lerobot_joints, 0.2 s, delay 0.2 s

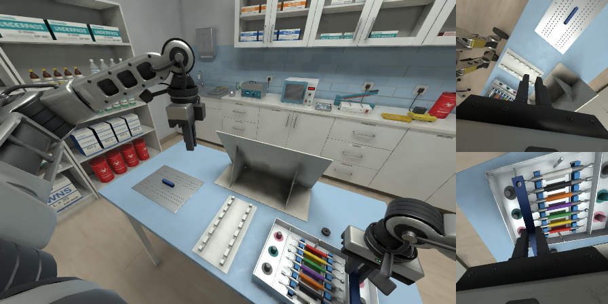R joints 87 45 -106 112 -99 74 -107, 395 -169 90, 0 0 -100, 8 100 0, 15. L joints 101 63 -78 106 -79 109 -24, 401 300 320, 0 0 -100, 94 34 0, 14. Torso joints 485. Base. Camera 119 40 538, 74 38 -55, 46 -89 0
{"right_j1.pos": 86.9, "right_j2.pos": 44.6, "right_j3.pos": -106.1, "right_j4.pos": 111.5, "right_j5.pos": -99.3, "right_j6.pos": 74.0, "right_j7.pos": -106.8, "right_grip.pos": 14, "left_j1.pos": 100.9, "left_j2.pos": 63.3, "left_j3.pos": -78.3, "left_j4.pos": 106.3, "left_j5.pos": -78.6, "left_j6.pos": 109.2, "left_j7.pos": -24.4, "left_grip.pos": 12, "t1.pos": 485.1, "forward.pos": 0.0, "left.pos": 0.0, "turn_left.pos": 0.0}

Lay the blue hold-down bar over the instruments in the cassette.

{"right_j1.pos": 85.6, "right_j2.pos": 33.2, "right_j3.pos": -106.0, "right_j4.pos": 109.9, "right_j5.pos": -100.0, "right_j6.pos": 73.9, "right_j7.pos": -95.6, "right_grip.pos": 8, "left_j1.pos": 100.8, "left_j2.pos": 63.4, "left_j3.pos": -78.3, "left_j4.pos": 106.4, "left_j5.pos": -78.6, "left_j6.pos": 109.1, "left_j7.pos": -24.4, "left_grip.pos": 12, "t1.pos": 485.7, "forward.pos": 0.0, "left.pos": 0.0, "turn_left.pos": 0.0}
